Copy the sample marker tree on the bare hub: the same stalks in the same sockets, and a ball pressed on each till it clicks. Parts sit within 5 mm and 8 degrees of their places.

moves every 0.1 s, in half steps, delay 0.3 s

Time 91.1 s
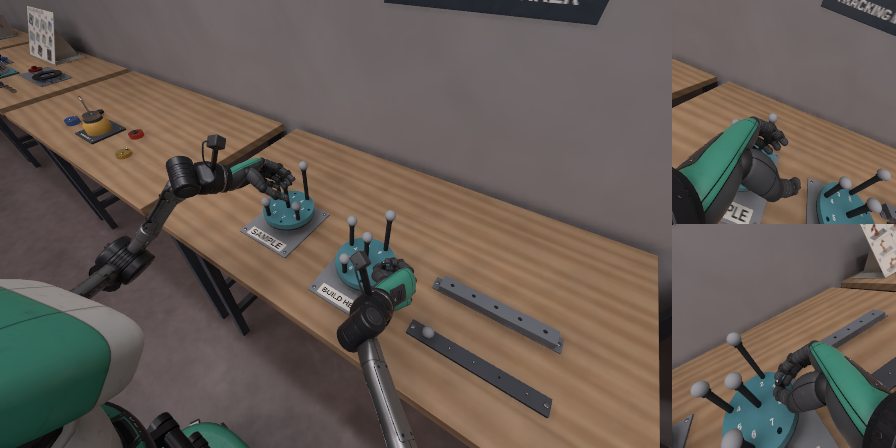C546 R527638351482556581598500521006t515536624i524558625m506557625r490542556l478542551e526617224 L472611391582557492491500400051t515486625i521420626m504419625r488419622l473417609e371647366

R498506498
R498508500
R500508500
R500510500
R500512498
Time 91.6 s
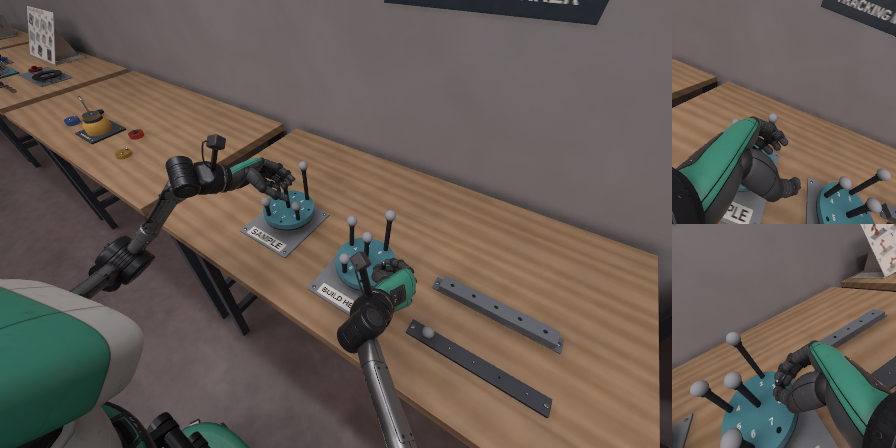C546 R527639351482556581598500521006t515536624i524558625m506557625r490542556l478542551e526617224 L472611391582557492491500400051t515486625i521420626m504419625r488419622l473417609e371647366

R500510500
R500510500
R498510500
hold
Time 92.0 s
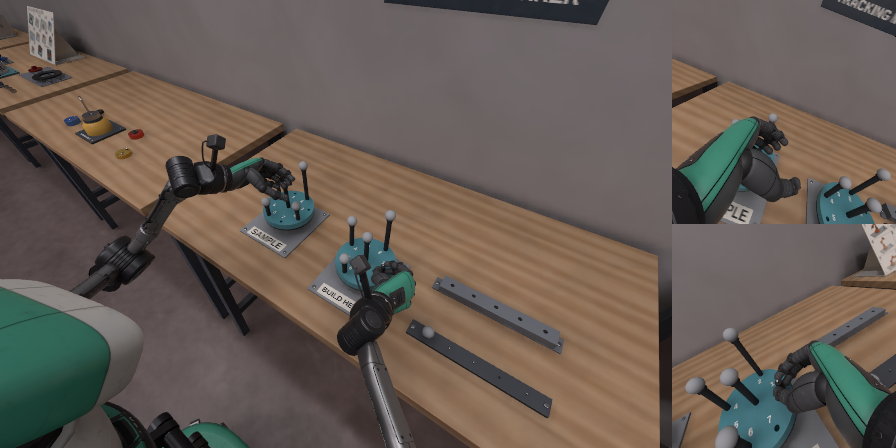C546 R528641351482556581598500521006t515536624i524558625m506557625r490542556l478542551e526618223 L472611391582557492491500400051t515486625i521420626m504419625r488419622l473417609e371647366

hold
hold
R500500500t500505499i500498499m500498499
Rt501500500i500500501m500499500
